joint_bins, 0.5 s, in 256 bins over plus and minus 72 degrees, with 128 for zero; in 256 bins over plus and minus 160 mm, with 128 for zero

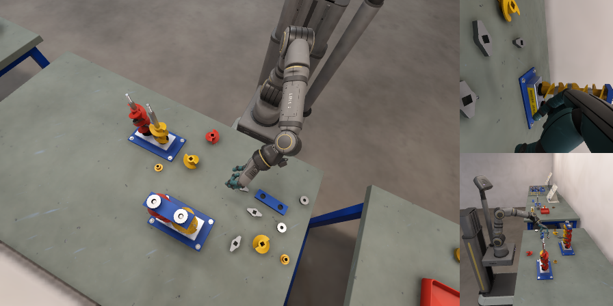R joints 5 2 24 109 -57 53 36, 492 4 859, -1 -62 -79, 100 -1 0, 26, tips 13 13 105, 12 66 106, 5 36 62. Torso joints 314. Base. Camera 707 47 1502, -41 -12 -90, -44 90 8

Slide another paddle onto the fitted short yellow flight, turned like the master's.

119 141 132 128 119 141 152 84 128 128 128 128 128 128 128 128 128 128 128 128 128
